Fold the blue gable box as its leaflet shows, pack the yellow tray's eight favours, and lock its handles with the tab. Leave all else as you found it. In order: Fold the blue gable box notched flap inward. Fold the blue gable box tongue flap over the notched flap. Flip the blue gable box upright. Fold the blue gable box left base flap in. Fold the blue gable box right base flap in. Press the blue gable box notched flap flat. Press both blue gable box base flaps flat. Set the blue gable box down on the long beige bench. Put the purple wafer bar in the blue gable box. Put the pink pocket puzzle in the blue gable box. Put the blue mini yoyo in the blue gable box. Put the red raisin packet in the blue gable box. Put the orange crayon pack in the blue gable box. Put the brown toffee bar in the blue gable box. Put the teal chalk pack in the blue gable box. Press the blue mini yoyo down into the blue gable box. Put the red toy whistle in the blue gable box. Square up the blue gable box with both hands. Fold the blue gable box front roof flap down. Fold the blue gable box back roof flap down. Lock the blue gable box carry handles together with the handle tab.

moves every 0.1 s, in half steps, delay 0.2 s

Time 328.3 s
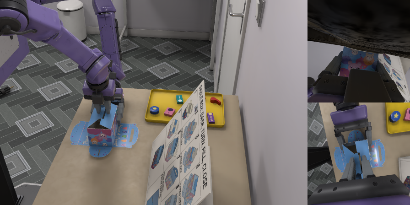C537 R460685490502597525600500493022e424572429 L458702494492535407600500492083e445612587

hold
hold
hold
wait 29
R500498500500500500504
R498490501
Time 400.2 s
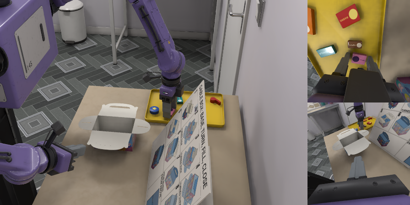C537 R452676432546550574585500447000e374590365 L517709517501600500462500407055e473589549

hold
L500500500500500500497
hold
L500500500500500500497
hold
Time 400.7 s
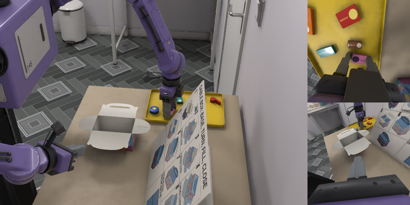C537 R452676432546550574585500447000e374590365 L517709517501600500462500407050e473589548

L500500500500500500497
hold
L498500501500500500497
hold
L500498500500500500497
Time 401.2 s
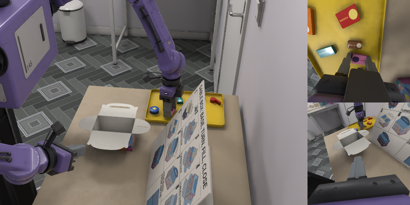C537 R452676433546549574585500447000e374590365 L517709517501600500462500407041e473589548

hold
hold
L500500500
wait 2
Le504506514
Le508514535
Le511524555
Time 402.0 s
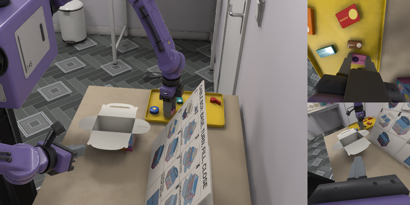C537 R452676432546549574585500447000e374590365 L517709517501600500462500408040e473589549

L500500500e511534566
Le509542570
Le506544570
L501488502e501530554
L501476502
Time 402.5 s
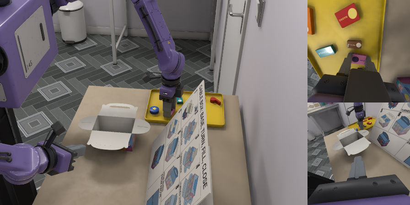C537 R452676433546550574585500447000e374590365 L517709517501600500462500408040e475596561

L500454500
L496436498500498500500
L491418494500496500500e482448516
L481410488500494500500
L468410480500492500500
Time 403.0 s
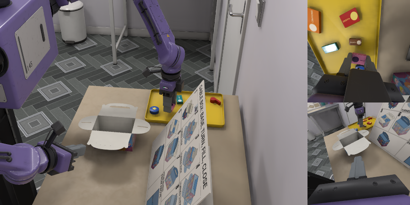C537 R452676433546549574585500447000e374590365 L517700517501600500463500407040e473592567

L455418469501490502500
L438432458501490502500e476442492
L424444451501488502500
L412460442500488500500
L403474436500486500500
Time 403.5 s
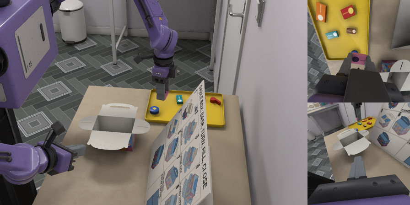C537 R452676432546549574585500447000e374590365 L507684510502600500469501405040e468579566

L395486431501486502500e479458447
L394494430501484502500
L394500430501484502500
L394502430498486501500
L395502431498486501500e476474428
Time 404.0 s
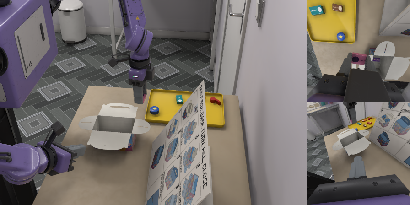C537 R452676432546549574585500447000e374590365 L487681497502600501479501402040e463570555

L399504434498488501500
L408508440500490500500
L418512448500494500500
L433518457500496500500e484500444
L446524468
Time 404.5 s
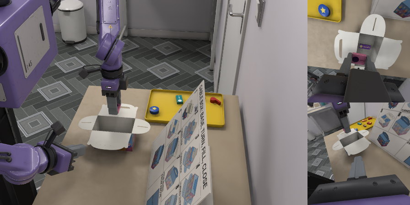C537 R452676432546550574585500447000e374590365 L467682484502600501487501401040e458565540

L465526477e505518471
L481526488
L491518494498500501500
hold
hold
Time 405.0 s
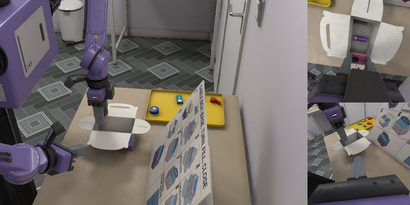C537 R452676432546550574585500447000e374590365 L460686479501600501488501401040e457568533

hold
L499512503
L499526503
L499546503
L501562502
L501572502
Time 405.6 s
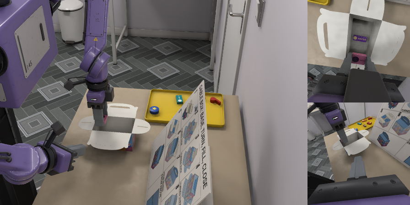C537 R452676433546550574585500447000e374590365 L459690479501600500488501401040e458569531

L501576502e517548463
L501568502e524552478
L498558501e529552489
L499544503
L498532501e518532498
